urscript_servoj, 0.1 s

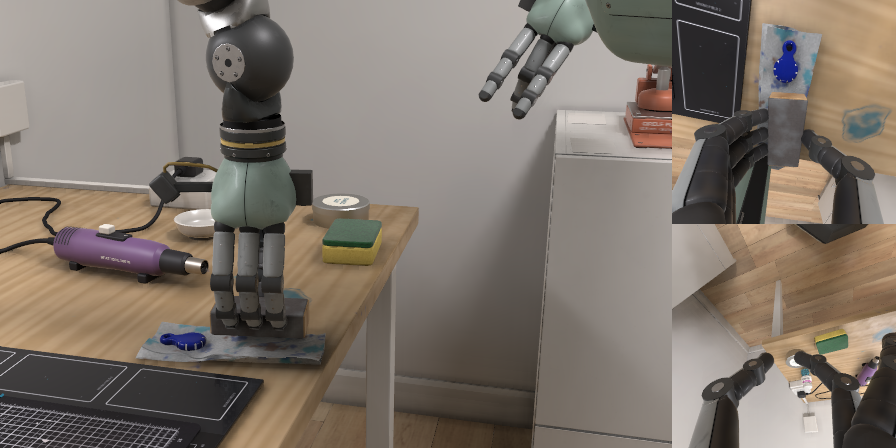R joints 107 39 -106 141 -70 -16 70, 418 -100 196, 33 18 -93, -50 87 -1, 23, tips 0 -21 145, 23 102 129, 0 19 147, -23 103 129. L joints 93 78 -120 137 -69 -20 -71, 301 337 51, 1 0 -100, 81 -59 1, 35, tips 0 28 145, 23 -25 146, 0 -25 146, -23 -24 147. Torso joints 708. Camera -371 639 366, 82 -48 -31, -50 -86 -1
servoj([1.8740, 0.6771, -1.8422, 2.4592, -1.2158, -0.2795, 1.2218]) # right
rq_move(209) # right
set_thumb([0.000, -0.021, 0.145]) # right
set_index([0.023, 0.102, 0.129]) # right
set_middle([0.000, 0.019, 0.147]) # right
set_ring([-0.023, 0.103, 0.129]) # right
servoj([1.6157, 1.3601, -2.0993, 2.3846, -1.2102, -0.3438, -1.2411]) # left
rq_move(184) # left
set_thumb([0.000, 0.028, 0.145]) # left
set_index([0.023, -0.025, 0.146]) # left
set_middle([0.000, -0.025, 0.146]) # left
set_ring([-0.023, -0.024, 0.147]) # left
set_torso([0.708])

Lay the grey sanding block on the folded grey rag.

set_ring([-0.023, 0.102, 0.129]) # right
servoj([1.6108, 1.3783, -2.1020, 2.3933, -1.2084, -0.3515, -1.2871]) # left
rq_move(213) # left
set_thumb([0.000, 0.015, 0.141]) # left
set_index([0.023, -0.019, 0.145]) # left
set_middle([0.000, -0.020, 0.145]) # left
set_ring([-0.023, -0.017, 0.145]) # left
